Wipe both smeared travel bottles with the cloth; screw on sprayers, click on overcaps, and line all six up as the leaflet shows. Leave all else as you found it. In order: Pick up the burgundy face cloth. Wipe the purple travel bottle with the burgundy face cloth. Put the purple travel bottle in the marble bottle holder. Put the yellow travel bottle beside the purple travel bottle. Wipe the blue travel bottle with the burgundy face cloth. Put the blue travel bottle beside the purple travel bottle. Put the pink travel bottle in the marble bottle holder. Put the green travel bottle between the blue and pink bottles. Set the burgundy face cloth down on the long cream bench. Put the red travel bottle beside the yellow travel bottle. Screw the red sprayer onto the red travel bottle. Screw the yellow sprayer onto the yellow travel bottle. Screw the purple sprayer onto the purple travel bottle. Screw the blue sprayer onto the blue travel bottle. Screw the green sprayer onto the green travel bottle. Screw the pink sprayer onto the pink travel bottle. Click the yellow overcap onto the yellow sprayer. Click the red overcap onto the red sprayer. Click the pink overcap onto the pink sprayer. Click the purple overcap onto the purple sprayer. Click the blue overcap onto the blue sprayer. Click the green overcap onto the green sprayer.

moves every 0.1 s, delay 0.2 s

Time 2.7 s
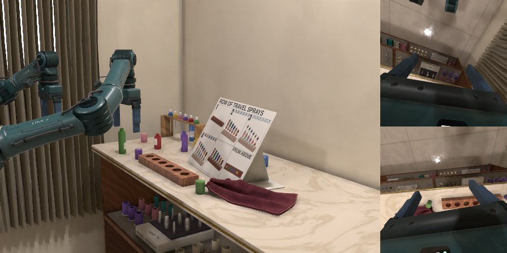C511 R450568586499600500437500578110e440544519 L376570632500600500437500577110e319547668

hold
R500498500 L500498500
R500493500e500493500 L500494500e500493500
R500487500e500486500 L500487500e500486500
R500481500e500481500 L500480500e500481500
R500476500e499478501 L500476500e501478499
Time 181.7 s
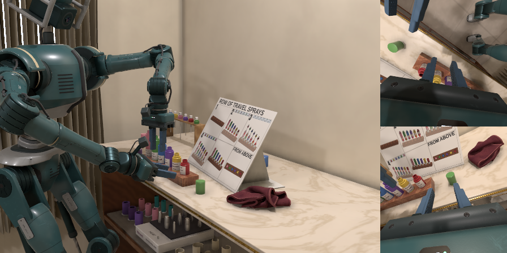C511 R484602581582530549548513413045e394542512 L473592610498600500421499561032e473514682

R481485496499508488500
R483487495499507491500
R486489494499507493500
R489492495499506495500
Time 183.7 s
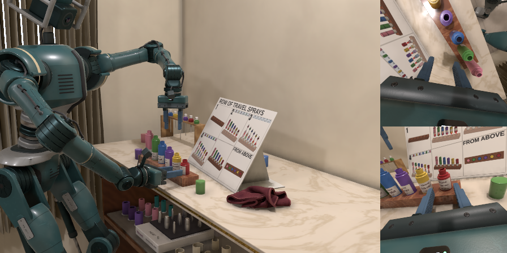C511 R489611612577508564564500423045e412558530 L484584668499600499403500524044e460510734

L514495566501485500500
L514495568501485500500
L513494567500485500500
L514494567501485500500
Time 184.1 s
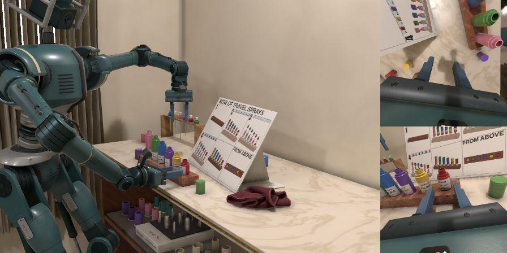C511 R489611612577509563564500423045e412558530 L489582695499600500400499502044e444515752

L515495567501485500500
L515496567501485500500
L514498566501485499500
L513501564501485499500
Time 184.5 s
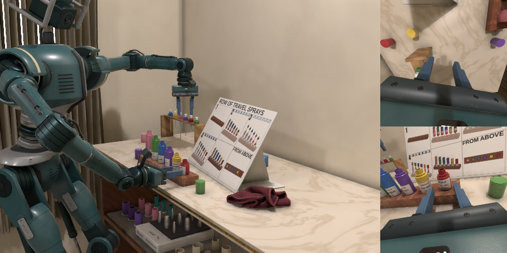C511 R489611612577509563564500423045e412558530 L495579724499600499402499480044e431522761

L511506554501487500500
L509509540501491500500
L506507521501495499500
hold
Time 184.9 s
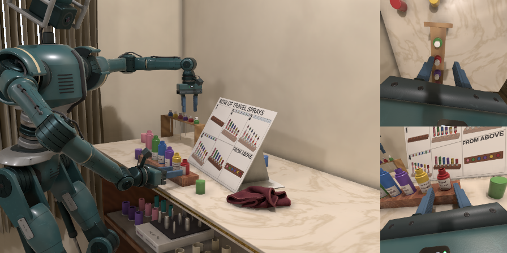C511 R489611612577509563564500423045e412558530 L499581748499600499408499461044e426524764

hold
hold
hold
R507500505 L500514501
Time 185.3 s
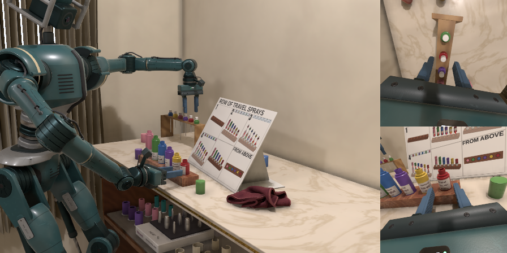C511 R489611612577509563564500423045e412558530 L500582751500600500409500459044e425525764

R513499509 L500527502
R517499512 L501530502
R516500511 L501522500499500500460
R516500511 L500511500500500500460
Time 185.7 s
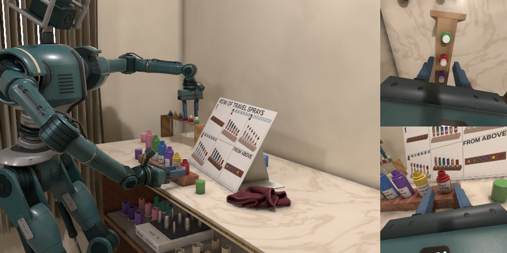C511 R492611614577509563564500423045e414559532 L500589752500600500409500459044e426525764

R514499510 L499504500500500500460
R509499506
hold
hold
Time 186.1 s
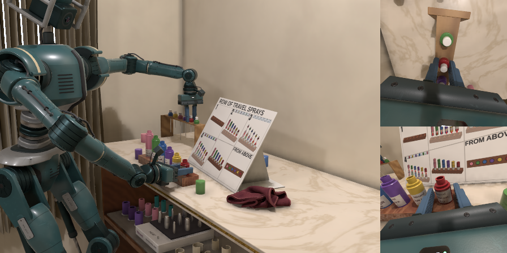C511 R498610619577508564564500423045e418560537 L500593752500600500409500459023e427525763

R500500500500500500460
R500500500500500500460
R500500500500500500460
R500500500500500500467
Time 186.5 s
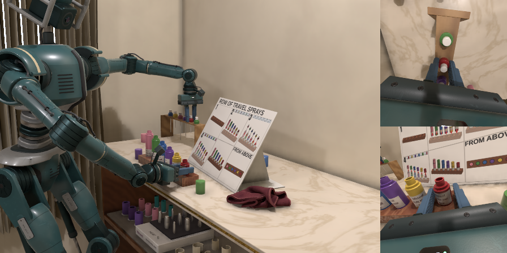C511 R499610619577508563564500423038e418560538 L500593752500600500409500459022e427525763

hold
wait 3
L501482500
L501461500
L500443498500501500500
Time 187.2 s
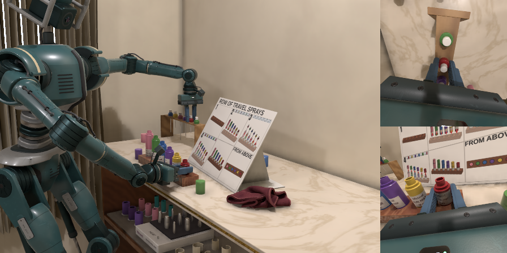C511 R499610619577508563564500423032e418560538 L500593752500600500409500459022e427525763

L498438493500503501500
L498444476500505501500
L498456457500506500500
L498477442501507500500
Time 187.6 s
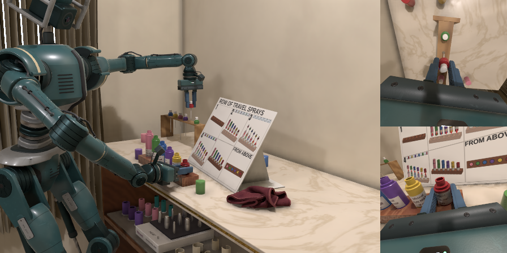C511 R499610619577508563564500423032e418560538 L500573751500600500408500460022e426524763

L497496434500507501500e519487489
L497508431499507501500
L497510430499507500500
L497513430499508500500
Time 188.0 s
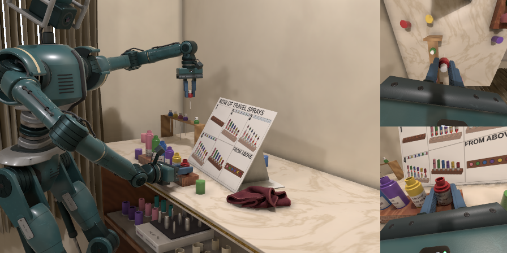C511 R499610619577508563564500423032e418560538 L499562729500600501405500469022e432520760

L497512430499508500500
L497512430499507501500e534487470
L497512431499507500500e535486464
L497511432499507500500
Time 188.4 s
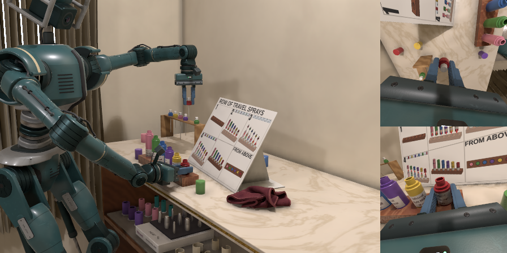C511 R499610619577508563564500423032e418560538 L498566700500600500402500480022e444515752

L497512431499507500500
L498512430499507500500
L497512431500507500500
L497511431500507500500e526498442
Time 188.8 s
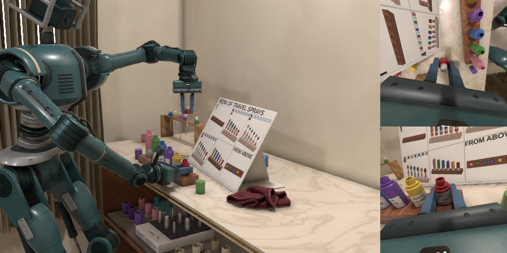C511 R499610619577508563564500423032e418560538 L497571671500600500401500490022e459511736

L497511430499508500500e521498440
L498513432499507500500
L498516435499507500500
L499519447499506499500
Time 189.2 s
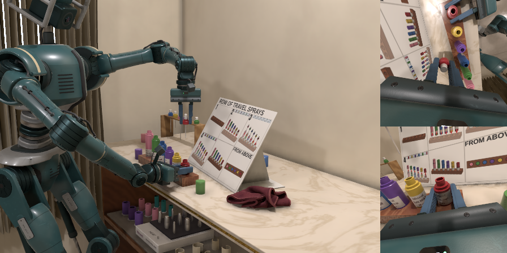C511 R499610619577508563564500423032e418560538 L496576642499600501400499500022e470510712

L500520464499505499500
L501514482
L501506494
hold
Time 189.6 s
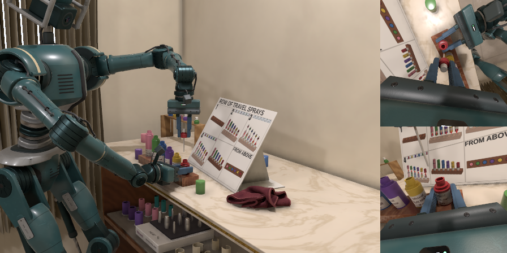C511 R499610619577508563564500423032e418560538 L495583620500600500400500509022e474515691

hold
hold
L502506500
L503512499499500499500
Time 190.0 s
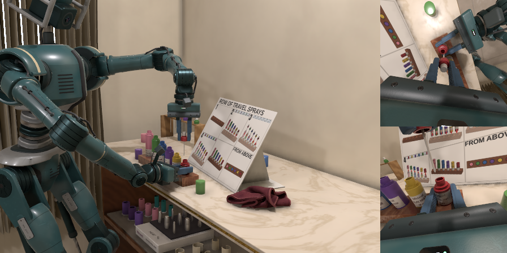C511 R499610619577508563564500423032e418560538 L496585619500600500400500510022e474516690

L502518499
L501521499e501509497
L500527500e501511495
L500530500e501514495
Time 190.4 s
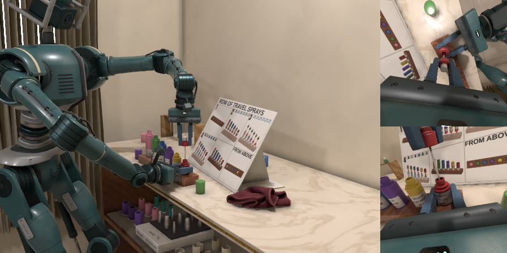C511 R499610619577508563564500423032e418560538 L496590618501600499400501510022e474518689

L500520500
L500507500
hold
hold
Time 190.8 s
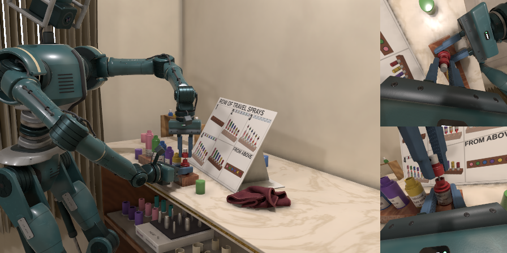C511 R499610619577509563564500423032e418560538 L496600618501600499401501510022e474523688

L501502500
L500504499
L500506499
L500507500
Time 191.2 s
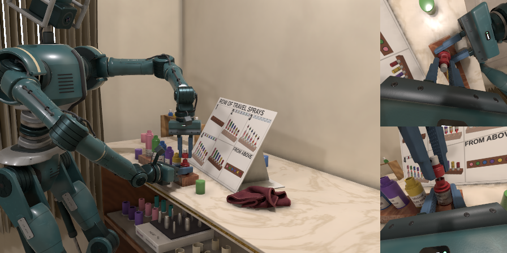C511 R499610619577508563564500423032e418560538 L496600618501600499401501510022e474523688

L500507500
L500506500500504500500
L500506500500524500500
L500504500500545499500e500503501
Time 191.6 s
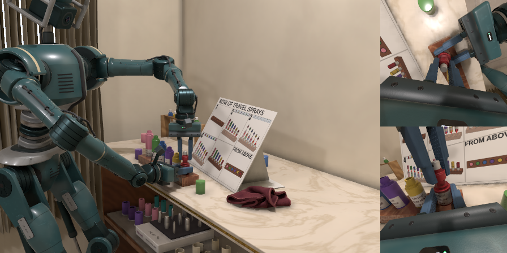C511 R499610619577508563564500423032e418560538 L496602618501600498401501511022e474525687

L501501500500557498500e500501500
L501501500500560498500
L501501500500560499500
L501501500500560498500e500502499
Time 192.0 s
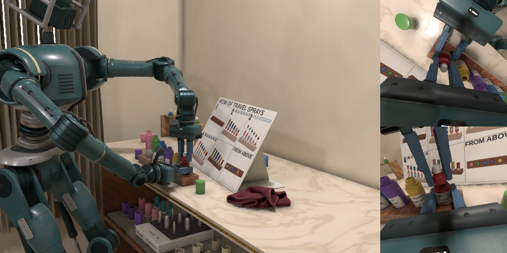C511 R499610619577508563564500423032e418560538 L496603618500600499427501568022e474526687

L500501500500559498500
L500501501500559498500e500501500
L500501501500560499500
L500502501500560499500e500500498
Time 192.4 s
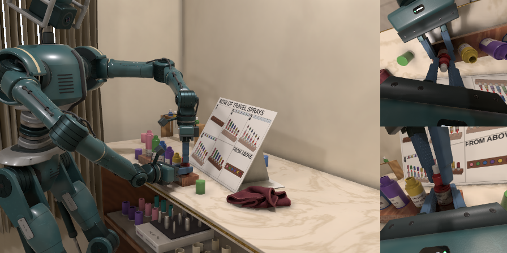C511 R499610619577508563564499423032e418560538 L496603618499600499503501600022e474527687

L500502501500560498500
L500502501500560498500
L501502501500559499500e500502499
L501502501500559499500
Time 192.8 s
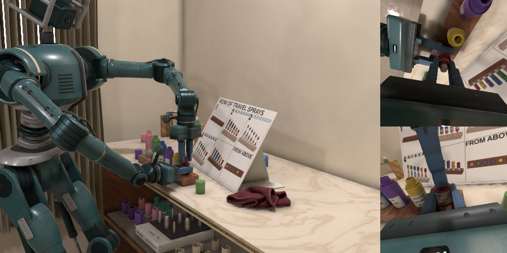C511 R499610619577509564564499423032e418560538 L496604618499600500578501562022e474528686

L501502502500559498500
L501502502500559498500e500500501
R500501499500500500500 L501502502501559498500
L501502502501559498500
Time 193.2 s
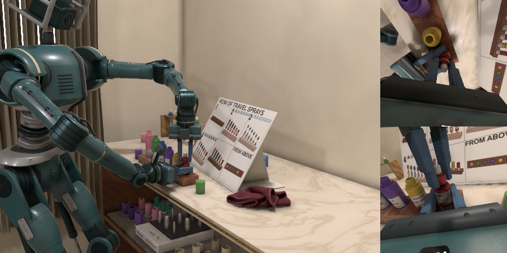C511 R499610619577509564564500423032e418560538 L496604618499600500598501482022e474529686

L502502502500559498500e500499502
L502501502500560498500
L502501501500559498500
L502501501500559498500e500501502
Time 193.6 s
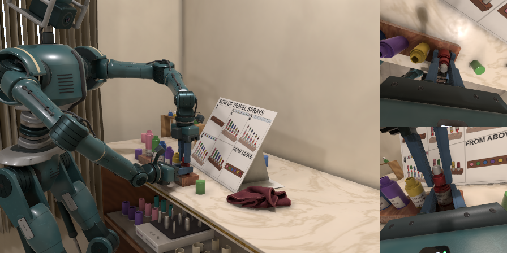C511 R499610619577509564564500423032e418560538 L496604618499600501550501413022e474529686

L502501501499560498500
L502501501499559498500e500498504
L502501501499559498500
L502501500500555498500
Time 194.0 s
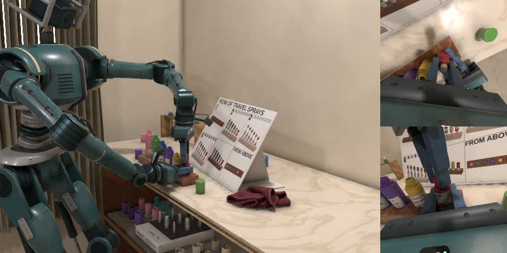C511 R499610619577509564564500423032e418560538 L496604618500600500467500406022e474529687

L502501500500536498500
hold
hold
hold
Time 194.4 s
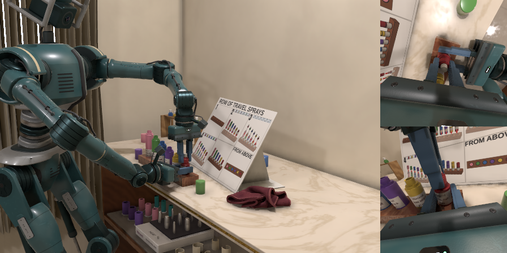C511 R499610619577508563564500423032e418559539 L496604618501600500417501444022e474530688

L501501500500500500515
L501501500500500500509
hold
hold
L500500500500486500500
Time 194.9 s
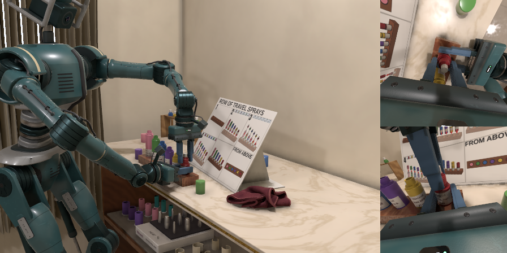C511 R499610619577508564564500423032e418559539 L496604618501600500417500444033e474530688

L501500500500463500500e500497500
L500500500500445501500
L500499499500439501500e500498498
L500499499500439501500
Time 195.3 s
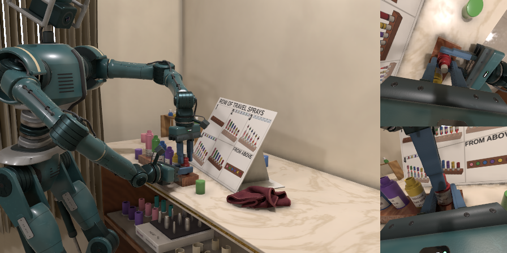C511 R499610619577508564564500423032e418560538 L496604618501600500432501426031e474530688

L501500499500439501500e500498497
L500501500500438501500
L500500500500438501500
L500500500500440502500e500499498
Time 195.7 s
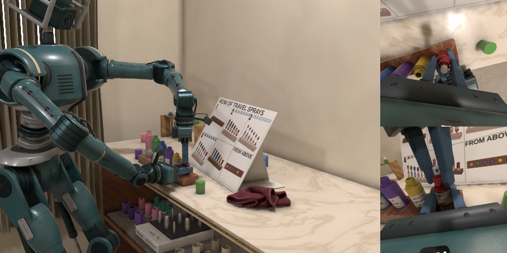C511 R499610619577508564564500423032e418560538 L496604618501600501514501401031e474529687

L501500500500439502500
L500500499500438501500
L500500500500438501500e500500501
L500500500500439501500
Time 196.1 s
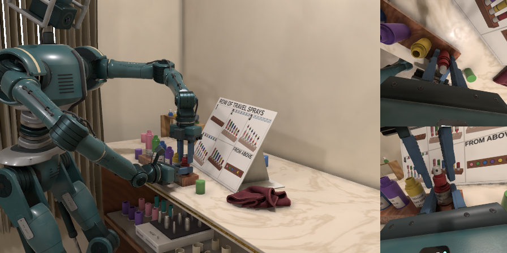C511 R499610619577508564564500423032e418560538 L496604618500600501586501448031e474529686

L501500500500439502500e500497500
L500500500500438502500
L501499500500438501500
L500500500500439501500e500497502
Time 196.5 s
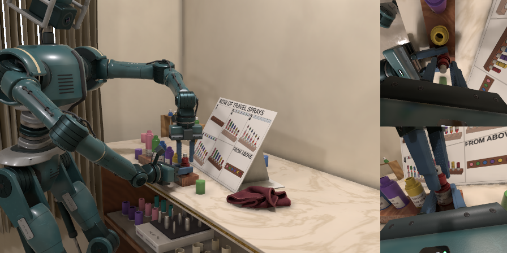C511 R499610619577508564564500423032e418560538 L496604618499600501594501534031e474529686

L500501500500440502500
L500500500500439502500
L500500501500439501500e500497503
L500500500500438501500
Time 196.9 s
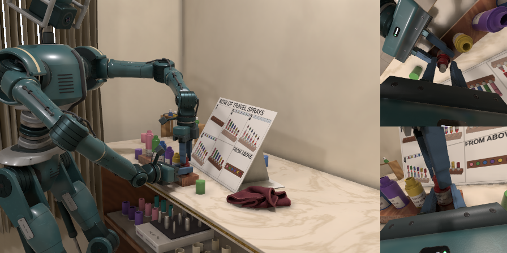C511 R499610619577508564564500423032e418560538 L496604618499600499533501595031e474528687

L500500500500438501500
L500500500500452501469e500497501
L500500500500475501500
hold
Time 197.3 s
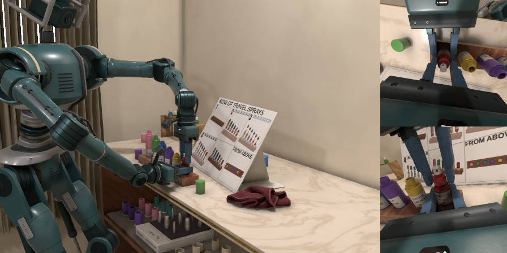C511 R499610619577508564564500423032e418559539 L496604618499600499448501585031e474527687

L500500500
L500500500500514500500
L500500500500537499500
L500500500500554499500e500503500
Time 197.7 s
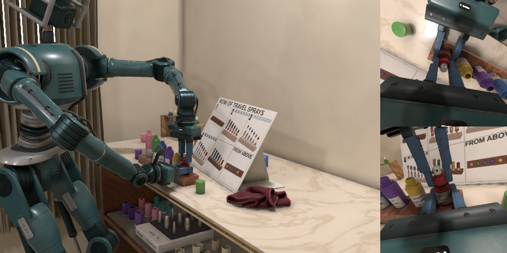C511 R499610619577508564564500423032e418559538 L496604618499600499430501572023e474527687

L500500500500560499500
L500500500500562499500e500500498
L500501501500562498500
L500501501500561498500
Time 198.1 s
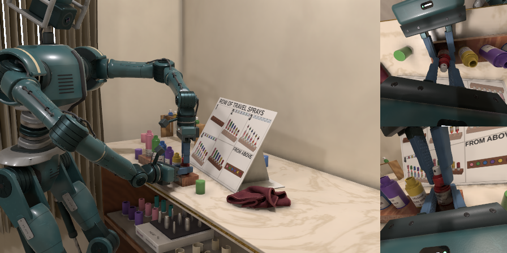C511 R499610619577508564564499423032e418560538 L496604618499600499490501599022e474528687

L500501501500561498500e500502500
L501501501501562499500
L501501501501562499500e499499499
L501501501500562498500
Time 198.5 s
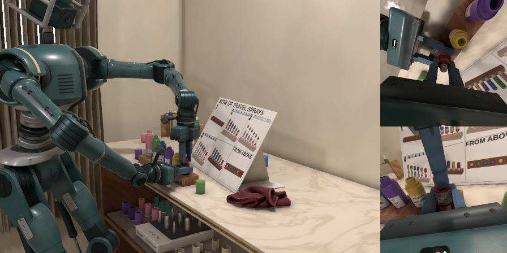C511 R499610619577508564564499423032e418560538 L496604618499600500571501571022e474529687

L501501502500561498500
L501501502500561498500e501500499
Re501500498 L501501502500562498500
L502501501500562498500
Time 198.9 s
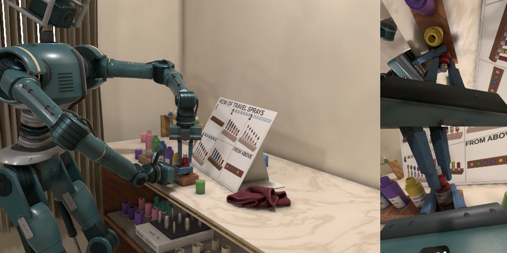C511 R499610619577509564564500423032e418559539 L496604618499600501599501490022e474529686

L502501501500561498500
L502501501500561497500
L502502501499561497500e500500504
L502502501499561498500
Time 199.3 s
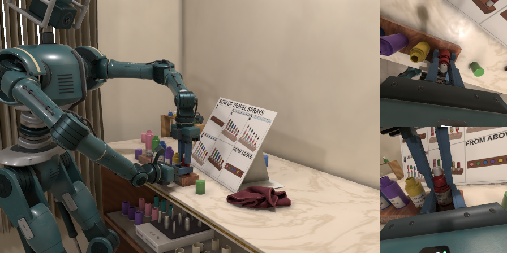C511 R499610619577509564564500423032e419559538 L496604618499600501554502416022e474529686

L502502501500561498500
L501502501500562498500e500499503
L501502501500562499500
L501500501500549499500
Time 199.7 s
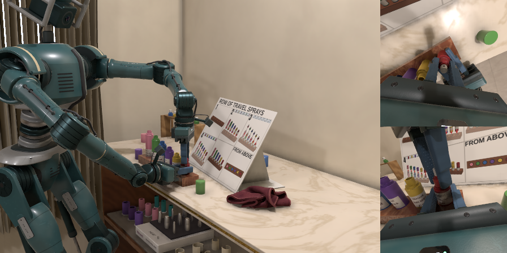C511 R499610619577508563563500423032e419559539 L496604618501600500470501405022e474530687

L501498501500527499500
R500500499500499500514 L500496501500509500514
R500500499500499500513 L501496501500502500511
hold
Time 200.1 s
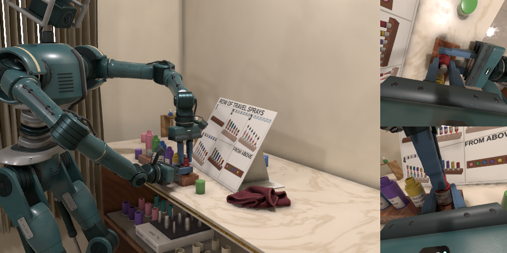C511 R499610619577508563563500423032e419559539 L496605618501600499418500443023e474530688

hold
hold
hold
R488500491 L499485508500496500500
R476500485 L498470519500492500510
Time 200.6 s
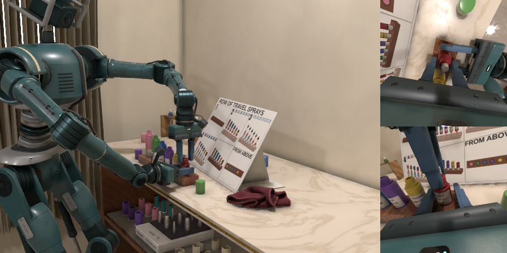C511 R499610619577508564564500423045e419559539 L496603618501600499417500444034e474529688

R469498494e488499485 L496465538500482500500e499476540
R470495512e488506489 L495472553500472501500e494478553
R476495523 L495480563500466501500e489486559
R481495525 L494486567500465501500e483492562
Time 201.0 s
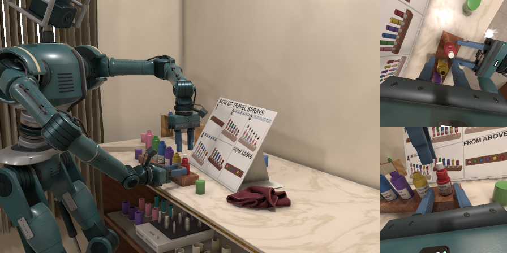C511 R491610615577508564564500423045e414558533 L495594626502600499425501434044e474523698

R490496517 L494490567500465501500e477495563
R496499507 L494494568500465502500e472498560
R500500501 L494495569500465502500e467500557
R500500500 L494496569500465501500e462502554
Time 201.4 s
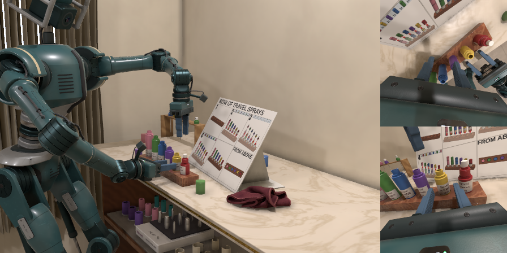C511 R483608624577509564564500423045e412561533 L493587653502600499465500406044e467519723

L494496568500465501500e458504550
L494496568500465501500e455506545
L494495568500465501500e454506538
L494496569500465501500
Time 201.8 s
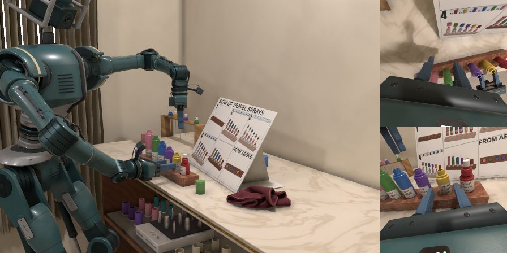C511 R482608624577508564564500423045e413561533 L490585681501600499515499401044e451520746

L494495567500466501500
L495495569500466501500
L495495568500466501500
L495495569500465501500
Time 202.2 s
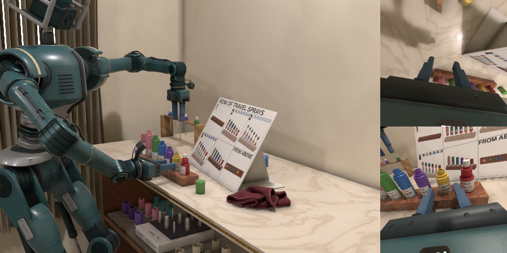C511 R482608624577508564564500423045e413562533 L487583710501600499562498421044e431524761

L494495567501466501500
L494496568501466501500
L494496569500465501500
L494497568500465501500
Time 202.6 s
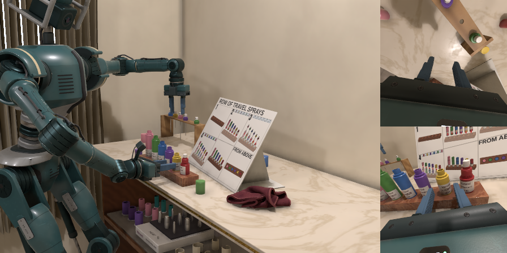C511 R482608624577508564564500423045e413562533 L485580738501600499592499460044e415528767

L494498568500466501500e488505501
L495501564500468500500e494504501
L496506554501471500500e498502500
L497511541501478500500
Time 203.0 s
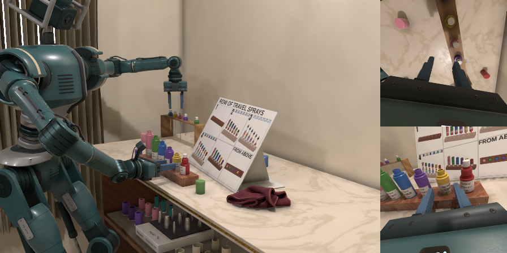C511 R482608624577508564564500423045e413562533 L482579766500600499600500509044e407530768

L500507522501488500500
L500503508
hold
L500500499
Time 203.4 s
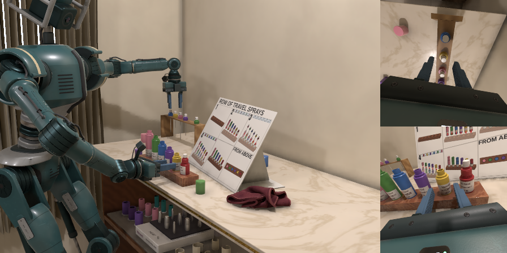C511 R482608624577508564564500423045e413562533 L480582784500600499591500541044e407530768

L500500500500500500500
hold
R503500502 L501508499
R508499507 L501521497
